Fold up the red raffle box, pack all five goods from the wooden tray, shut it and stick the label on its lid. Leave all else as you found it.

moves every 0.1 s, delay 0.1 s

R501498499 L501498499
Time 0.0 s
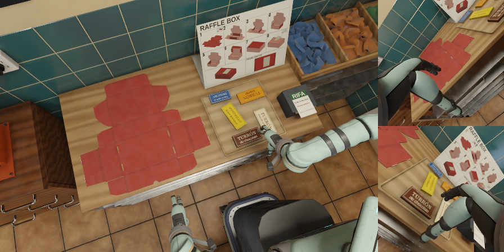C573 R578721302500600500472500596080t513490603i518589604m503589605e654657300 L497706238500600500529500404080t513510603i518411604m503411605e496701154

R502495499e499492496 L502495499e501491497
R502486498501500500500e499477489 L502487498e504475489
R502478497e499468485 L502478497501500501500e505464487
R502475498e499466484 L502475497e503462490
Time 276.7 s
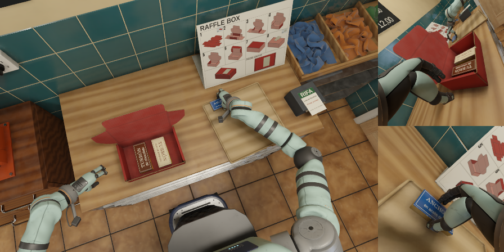C573 R542747355497600509468491594047t512511605i517567606m503574605e608701281 L424716268516597521442526423035t512484604i518437605m503436605e398672170

R500501503t502527494i500484497m500490499
R499500507499501500500i500484497
R498500512t502528493i499481496m500491499
R497501515500501500500
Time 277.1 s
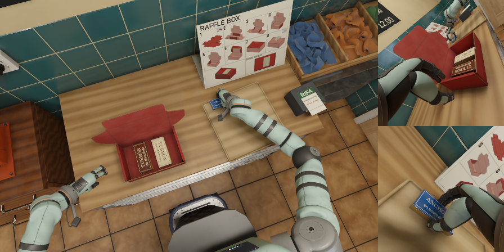C573 R541747358497600508468491594042t513512604i518566605m503570605e605701283 L424715267515597521442526423035t512484604i518437605m503436605e398672170

R497501515500502500500
R498500513
R499499508
R500497503
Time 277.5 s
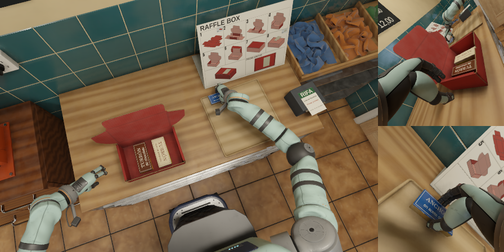C573 R540747363497600508470491595042t513512605i517566605m503569605e601700285 L424716267516597521442526423035t512484604i518437605m503436605e398672170

R501492500
R502487498
R501479497
R501476497
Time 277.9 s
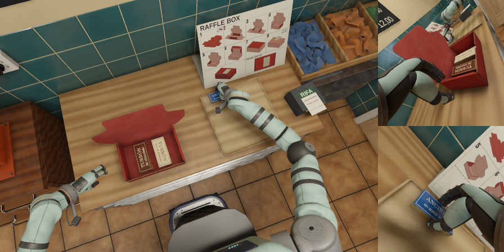C573 R540743363497600508470491595042t513513604i517566605m503570605e602698285 L424716268516597521442526423035t512484604i518437605m503436605e398672169

R501483497
R501492499
hold
hold
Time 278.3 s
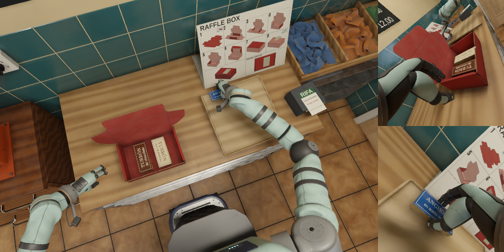C573 R540739363497600508470491595042t513513604i517566605m503570605e603697286 L424716268516597521442526423035t512484604i518437605m503436605e398672169

R496481488500496500500e508492501 Lt500502500i500498500m500498500
R492466475500491500500e515488501 Lt500505500i500495500m500496500
R489469469500487500500e515491499
R487479467500484501500e513494499 L500498499500499499500
